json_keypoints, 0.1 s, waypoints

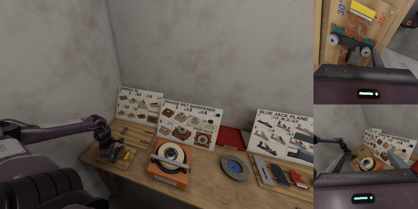R 474 -190 467, 28 94 -19, 92 -32 -24, 110. L 317 487 47, 0 0 -100, -86 -51 0, 31. Base. Camera 130 45 723, 70 42 -58, 51 -86 0
{"right": {"points": [440.6, -302.5, 490.3, 414.7, -168.7, 483.1, 533.7, -210.4, 451.7]}, "left": {"points": [317.3, 486.6, 167.2, 295.6, 473.9, 47.1, 339.3, 499.5, 47.2]}, "base": [0.0, 0.0, 0.000]}

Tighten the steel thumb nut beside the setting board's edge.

{"right": {"points": [439.6, -302.6, 490.6, 413.6, -168.9, 483.5, 532.7, -210.6, 452.1]}, "left": {"points": [317.0, 486.7, 167.4, 308.1, 463.2, 47.3, 326.1, 510.6, 47.4]}, "base": [0.1, 0.3, 0.000]}
